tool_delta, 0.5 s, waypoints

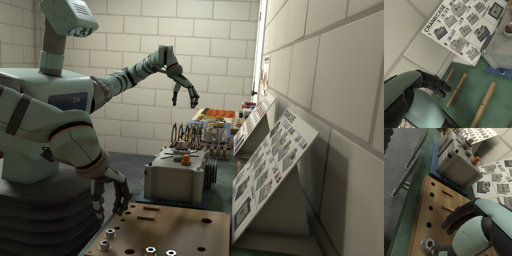R -152 308 663, -1 100 0, 60 1 80, 28, tips 12 19 104, 18 59 105, 4 60 105. L -22 148 1288, 0 100 0, -89 1 46, 66, tips 13 0 105, 20 -79 106, 5 -78 105. Camera 1241, 1 18 98, 100 -6 0

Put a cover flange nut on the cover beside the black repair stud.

R499499538499499469501t500500500i500500500m500500500 L500500500500500500501t500500500i500500500m501500500
